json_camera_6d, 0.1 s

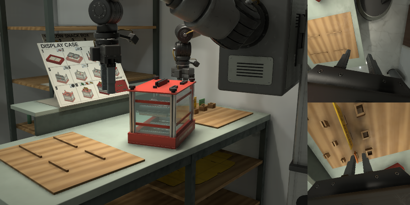R 141 -51 1757, 1 98 22, 71 15 -69, 20. L -128 -42 1004, 0 98 22, 38 21 -90, 49. Base. Camera 454, 0 -98 -22
{"right": {"position": [0.141, -0.051, 1.757], "rotation": [0.702, -0.157, 0.695, 0.712, 0.147, -0.687], "gripper": 0.020}, "left": {"position": [-0.128, -0.042, 1.004], "rotation": [0.924, -0.084, 0.374, 0.384, 0.205, -0.900], "gripper": 0.049}, "base": [0.000, 0.000, 0.000]}

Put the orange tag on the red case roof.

{"right": {"position": [0.113, -0.037, 1.749], "rotation": [0.673, -0.157, 0.722, 0.739, 0.147, -0.657], "gripper": 0.020}, "left": {"position": [-0.128, -0.042, 1.004], "rotation": [0.924, -0.084, 0.374, 0.384, 0.205, -0.900], "gripper": 0.049}, "base": [0.000, 0.000, 0.000]}
